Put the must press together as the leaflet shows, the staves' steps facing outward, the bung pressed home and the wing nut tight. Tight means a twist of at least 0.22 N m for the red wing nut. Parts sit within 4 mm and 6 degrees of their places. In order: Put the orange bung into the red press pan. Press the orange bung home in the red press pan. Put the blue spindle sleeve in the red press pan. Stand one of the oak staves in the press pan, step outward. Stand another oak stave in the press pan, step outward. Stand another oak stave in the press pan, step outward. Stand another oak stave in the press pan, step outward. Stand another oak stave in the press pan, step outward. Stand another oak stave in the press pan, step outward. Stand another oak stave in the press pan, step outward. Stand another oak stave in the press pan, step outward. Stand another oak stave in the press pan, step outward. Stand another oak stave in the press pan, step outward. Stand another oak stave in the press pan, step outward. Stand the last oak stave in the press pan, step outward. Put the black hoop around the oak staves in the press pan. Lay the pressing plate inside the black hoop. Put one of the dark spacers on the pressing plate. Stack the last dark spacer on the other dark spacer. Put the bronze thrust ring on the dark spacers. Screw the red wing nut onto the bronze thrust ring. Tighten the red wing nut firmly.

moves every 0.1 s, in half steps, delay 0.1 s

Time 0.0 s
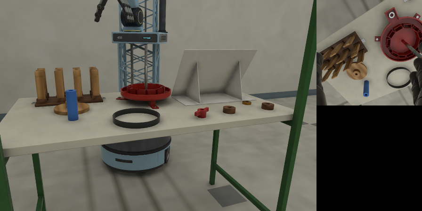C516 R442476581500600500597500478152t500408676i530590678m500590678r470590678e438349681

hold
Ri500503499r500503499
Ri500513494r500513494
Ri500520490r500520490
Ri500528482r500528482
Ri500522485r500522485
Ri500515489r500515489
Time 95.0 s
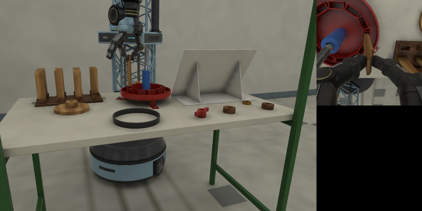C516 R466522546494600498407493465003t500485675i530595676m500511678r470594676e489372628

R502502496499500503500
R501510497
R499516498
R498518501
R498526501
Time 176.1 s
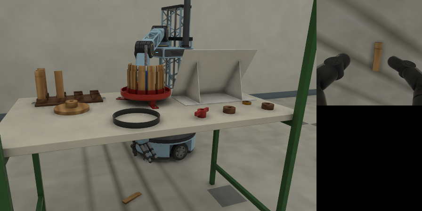C516 R471699631500600500576500435064t500455676i530624658m500543678r470625656e476520667

R501496509
hold
hold
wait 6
R498500501 B500500501
B500500502
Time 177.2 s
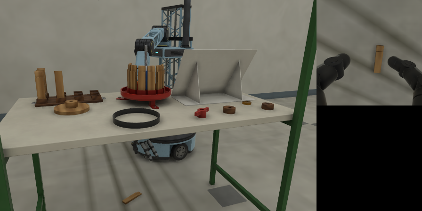C516 R472697634500600500576500436064t500455676i530624658m500543678r470625656e476517667

R496500501 B500500504
R494498502498502501500 B500500506
R492498503 B500500507
R491498504500502500500 B500500508
R486500505 B500500510
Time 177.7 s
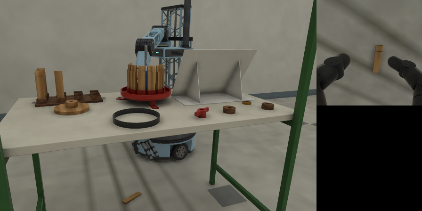C516 R473697634500600500577500436064t500455676i530624658m500543678r470625656e477517666

R482500505500504500500 B500500511
R482500505500504500500 B500500513
R477500506500504500500 B500500514
R473500506500504500500 B500500515
R468500510500506500500 B500500516
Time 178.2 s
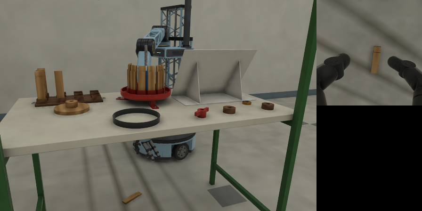C516 R475697633500600500578500437064t500455676i530624658m500543678r470625656e479517666

R465498509500506500500 B500500517
R467498508500506500500 B500500518
R462500509500506500500 B500500519
R462500511500508500500 B500500521
R457500512500508500500 B500500522
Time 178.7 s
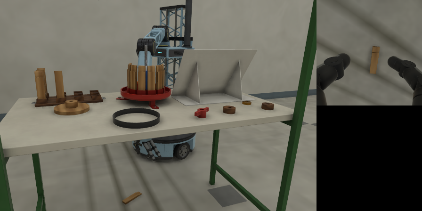C516 R476697633500600500578500438064t500455676i530624658m500543678r470625656e480517665

R456500513500508500500 B500500522
R453500513500508500500 B500500523
R450500512500510500500 B500500524
R450498512500510500500 B500500525
R446500513500510500500 B500500525
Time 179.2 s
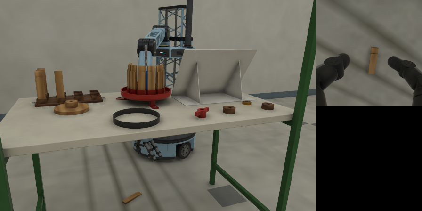C516 R478697633500600500579500438064t500455676i530624658m500543678r470625656e481517664

R444500514500508500500 B500500525
R442500515500510500500 B500500526
R442498515500510500500 B500500526
R444498514500510500500 B500500527
R441500513501510502500 B500500527
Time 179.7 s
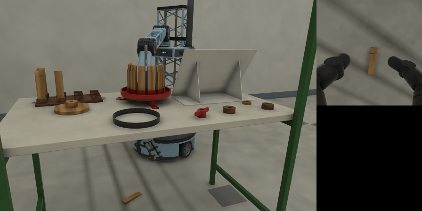C516 R478697633501600500579500438064t500455676i530624658m500543678r470625656e481517663

R442500515500510500500 B500500527
R441500516500510500500 B500500527
R438498516500512500500 B500500527
R440500514500512500500 B500500527
R440500514500512500500 B500500527
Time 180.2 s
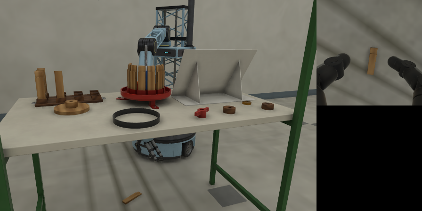C516 R479697632500600500579500439064t500455676i530624658m500543678r470625656e482516662

R439500517500510500500 B500500526
R441498516500510500500 B500500526
R439500517500510500500 B500500526
R442500515500510500500 B500500526
R442500515500510500500 B500500524
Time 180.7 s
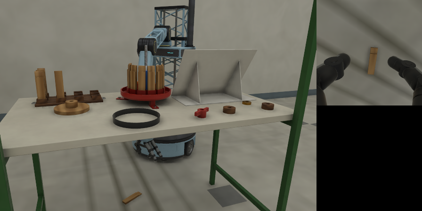C516 R478697632500600500579500439064t500455676i530624658m500543678r470625656e481516662

R442500515500510500500 B500500523
R442500515500510500500 B500500523
R449500513500510500500 B500500523
R449498513501510502500 B500500522
R450500512501510502500 B500500520
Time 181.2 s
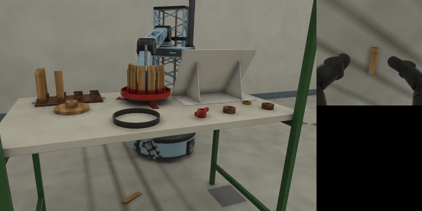C516 R477697633501600500579500438064t500455676i530624658m500543678r470625656e480516661

R450500512500508500500 B500500519
R453500513500508500500 B500500518
R456498513500508500500 B500500518
R459500511500508500500 B500500517
R461500510500508500500 B500500515
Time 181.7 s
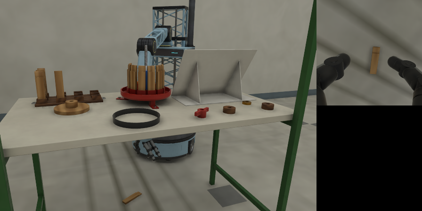C516 R476697633500600500578500437064t500455676i530624658m500543678r470625656e480516661

R462500509500506500500 B500500513
R465500509498506501500 B500500512
R468500510500506500500 B500500511
R472500509500504500500 B500500510
R475500505500504500500 B500500509
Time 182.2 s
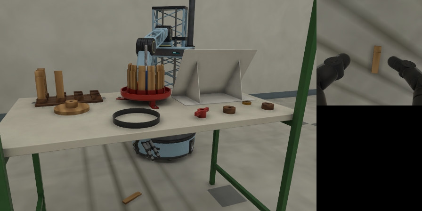C516 R474697634500600500577500436064t500455676i530624658m500543678r470625656e479516661

R477500506500504500500 B500500507
R479500505500504500500 B500500506
R482498505
R488498503500502500500 B500500503
R488500503
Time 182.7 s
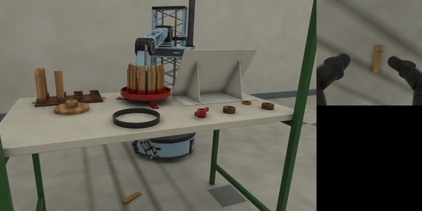C516 R473697634500600500577500436064t500455676i530624658m500543678r470625656e477516662

R492500503500502500500
R492500503500502500500
hold
hold
R500500500
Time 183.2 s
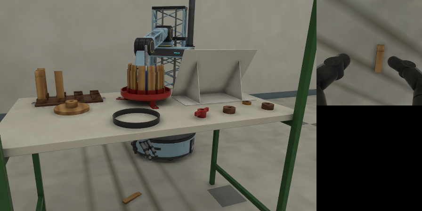C516 R471697634500600500576500435064t500455676i530624658m500543678r470625656e476516662

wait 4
R500498500
Re499498498
Re499498498
Re501500497
Re501498497
